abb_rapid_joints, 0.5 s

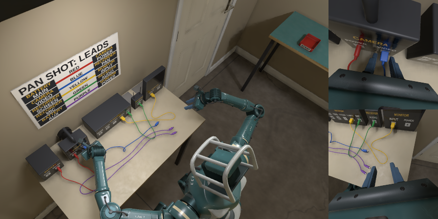R joints 121 83 -92 121 -81 75 16, 435 -305 161, 55 27 -79, 44 -90 0, 38. L joints 100 42 -101 75 -105 57 39, 682 278 46, 61 0 -79, 0 -100 0, 34. Torso joints 254. Base. Camera 89 465 1316, 30 -46 -83, -74 -67 10
T_ROB_R: MoveAbsJ [120.7,82.5,-92.5,121.3,-81.5,74.8,15.9], vmax, fine, tool0;
T_ROB_R: g_MoveTo 38.1;
T_ROB_L: MoveAbsJ [99.8,42.2,-100.5,75.3,-104.8,57.0,39.4], vmax, fine, tool0;
T_ROB_L: g_MoveTo 34.0;
Set_torso [254.4];
Set_base [0.0,0.0,0.0];

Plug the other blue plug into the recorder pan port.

T_ROB_R: MoveAbsJ [122.2,62.0,-99.4,119.1,-91.9,86.1,61.2], vmax, fine, tool0;
T_ROB_L: MoveAbsJ [107.7,53.7,-98.8,94.8,-103.8,65.0,42.4], vmax, fine, tool0;
T_ROB_L: g_MoveTo 38.0;
Set_torso [256.2];
